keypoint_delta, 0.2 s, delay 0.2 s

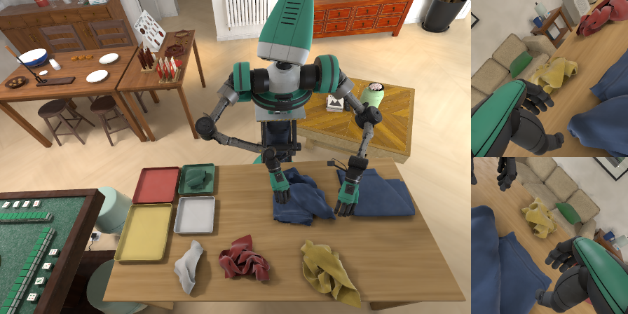R 136 985 518, 5 99 -16, 30 -17 -94, 44, tips 15 18 124, 21 76 125, 4 76 126, -12 77 121, -27 78 109. L 373 992 451, -5 99 -13, 41 14 90, 46, tips 15 -17 125, 21 -77 125, 4 -77 125, -13 -78 122, -28 -80 109. Base. Camera 1108, -7 79 61, 100 9 0

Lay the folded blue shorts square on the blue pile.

R500500500502499496499500505t500500500l500500500 L499500512499499500499500500t500500500i500499499m500499500r500500500l501499500 B512501500
